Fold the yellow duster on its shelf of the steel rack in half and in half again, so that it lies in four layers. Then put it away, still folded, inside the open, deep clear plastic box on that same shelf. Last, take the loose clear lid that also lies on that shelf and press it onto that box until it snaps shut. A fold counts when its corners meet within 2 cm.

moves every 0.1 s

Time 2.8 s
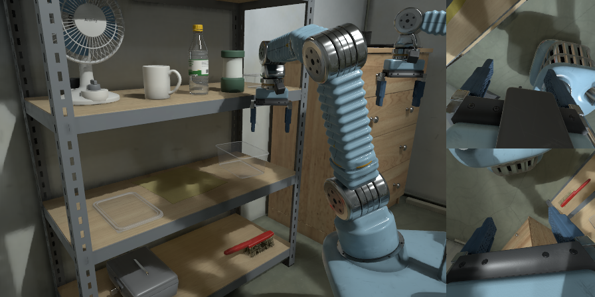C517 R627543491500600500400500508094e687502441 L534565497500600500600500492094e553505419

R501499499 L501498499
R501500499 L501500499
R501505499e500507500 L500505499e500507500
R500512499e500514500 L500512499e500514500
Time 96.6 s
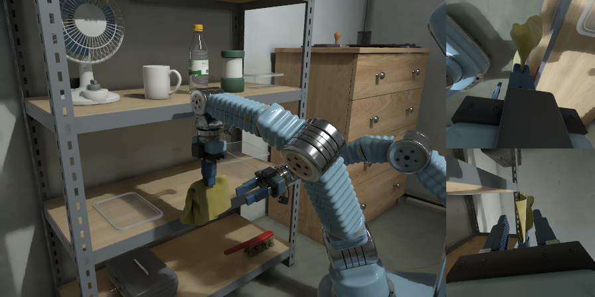C517 R512610474415526454551513415044e622567456 L488594460500600500435500576004e543550403

R501498500
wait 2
R493501496
R486503491
R483504489
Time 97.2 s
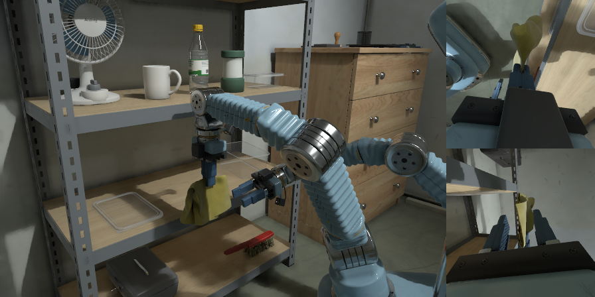C517 R508611472415526454551513415044e620569456 L488594460500600500435500576004e543550403

R484504489
R483504489
R484503490
R490501494
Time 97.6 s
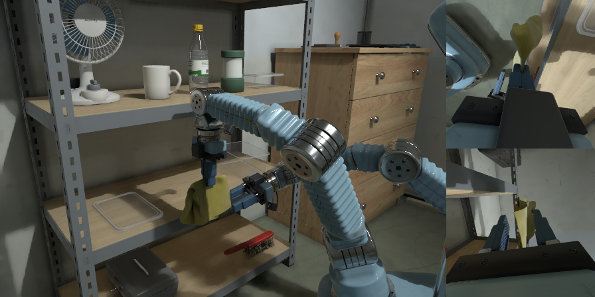C517 R501613468416526453551513415044e616573455 L488594460500600500435500576004e543550403

hold
hold
R501499500500501500460
R501499500500500500460
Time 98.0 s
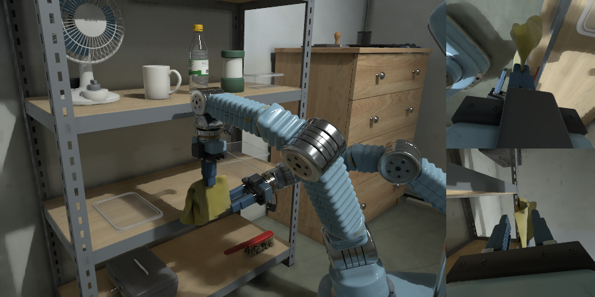C517 R501613468415526454550513414032e616574454 L488594460500600500435500576004e543550403

R501498499500500500461
hold
hold
hold
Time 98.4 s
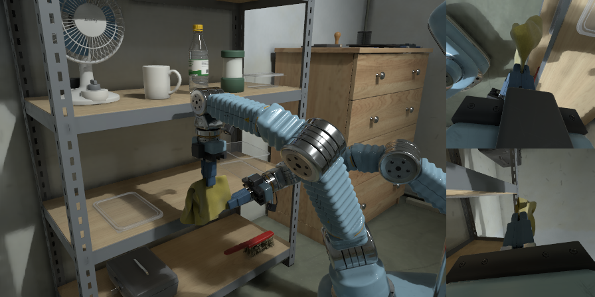C517 R501613468415526454550513415002e616574454 L488594460500600500435500576004e543550403

hold
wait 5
R500499500 L501498500500500500536
L500497500
L500496499
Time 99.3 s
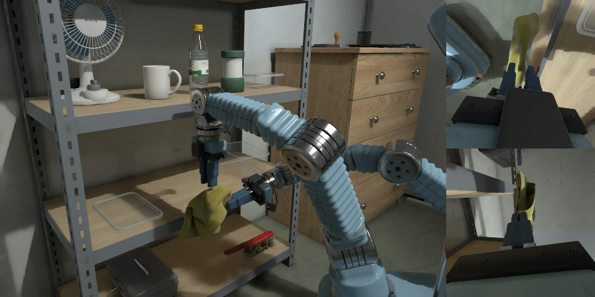C517 R501613468415526454550513415002e616574454 L488594460500600500435500576028e543550403

R503497500501501500500 L500495498501500500500
R513490507509506495500 L499491492506501499500
R526482514517512490500 L497486485512501497500
R533477517522515487500 L496484480516501495500
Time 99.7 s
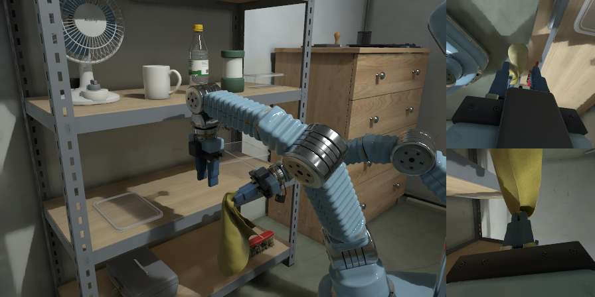C517 R508609472414539468542522412002e620566449 L487590456503599511436493576040e543552399

R535479519523515486500 L497487481516501494500e495517474
R534480520522512485500 L500496484516502493500e493520473
R534482520521509484500 L502507489515502492500e493522472
R533485520519505481500 L506524493516503490500
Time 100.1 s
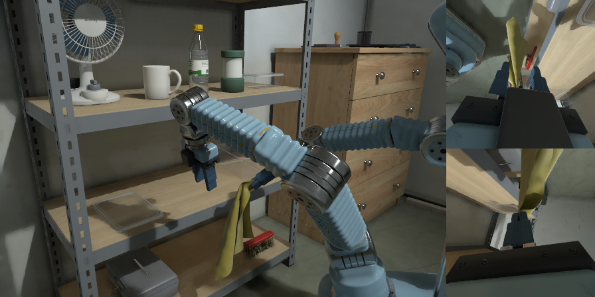C517 R522602480422562496536540416002e629554434 L487590450514593533436483575040e541559388

R533487519518503479500e504496485 L510538497516504488500
R532490519517500478500e503499497 L512547500516504487500
R532490520516499477500e499501500 L513550501516504486500
R532491521515498477500e493504501 L513551501516504486500
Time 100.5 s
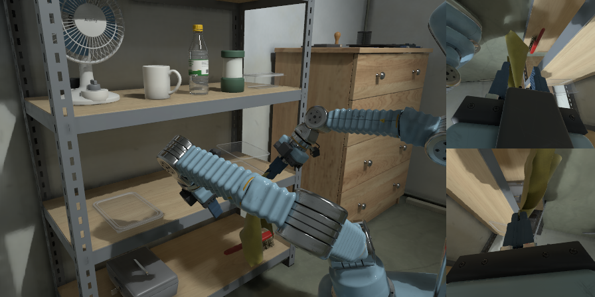C517 R535598488444582513549545426002e630552430 L492610450533579551437478574040e537574375

R531491519514498478500e491507500 L513548501515504486500
R520494512509499485500e492506500 L509530500510503491500
R508497504e495504500 L503510500
hold
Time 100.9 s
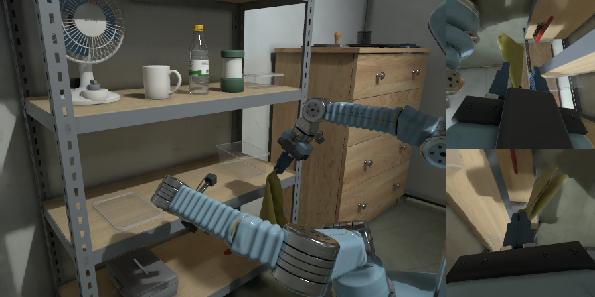C517 R541596492458588521558544431002e628554430 L495622450543568559437476574040e533587368

hold
hold
hold
hold
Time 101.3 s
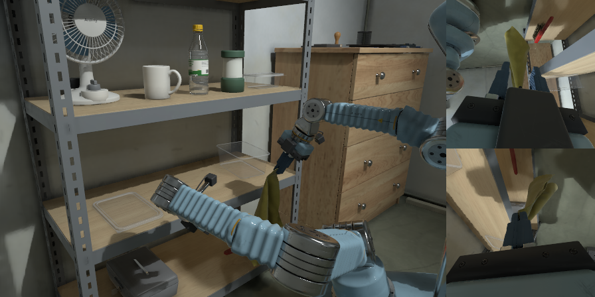C517 R541597492459589521558544431002e628554430 L494621450543569559437476574040e533587368

R500499500
R500500500 L501499500
hold
hold
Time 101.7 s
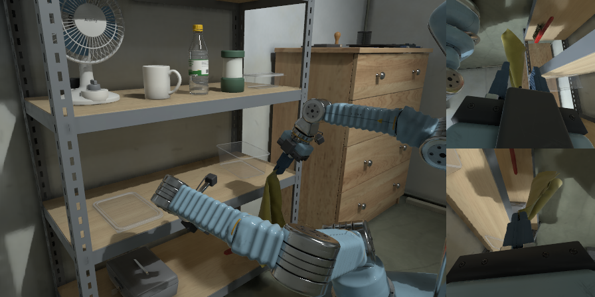C517 R541597492459589521558544431002e628554430 L495622450543569559437476574040e533587368

hold
hold
hold
hold
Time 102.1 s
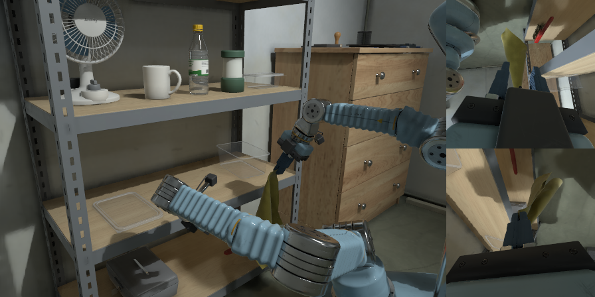C517 R541597492459589521558544431002e628554430 L495622450543569559437476574040e533587368

hold
hold
hold
hold
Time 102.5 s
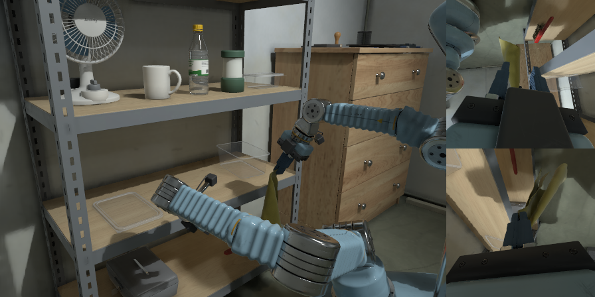C517 R541597492459589521558544431002e628554430 L495622450543569559437476574040e533587368

hold
hold
hold
hold
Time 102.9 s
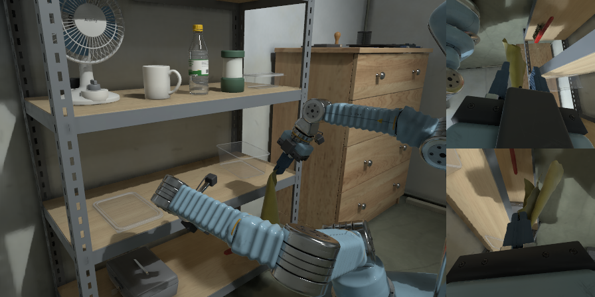C517 R541597492459589521558544431002e628554430 L495622450543569559437476574040e533587368

hold
hold
hold
hold
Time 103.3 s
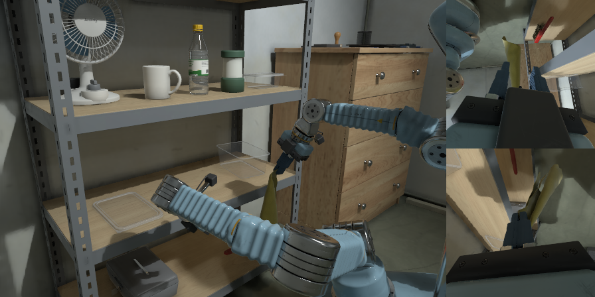C517 R541597492459589521558544431002e628554430 L495622450543569559437476574040e533587368

hold
hold
hold
hold
